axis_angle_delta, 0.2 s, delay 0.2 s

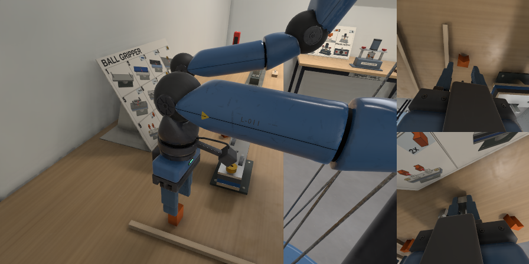R 509 -120 31, 0 0 -100, -25 -97 0, 20. L 407 166 70, 0 0 -100, -12 -99 0, 45. Base. Camera 292 459 426, 23 -82 -52, -95 -30 6

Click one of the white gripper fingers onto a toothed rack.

right position: -1.2 0.3 5.3; rotation: 0.02 -0.08 1.00 1.5; gripper: 0.0
left position: 0.0 0.0 0.0; gripper: 4.6
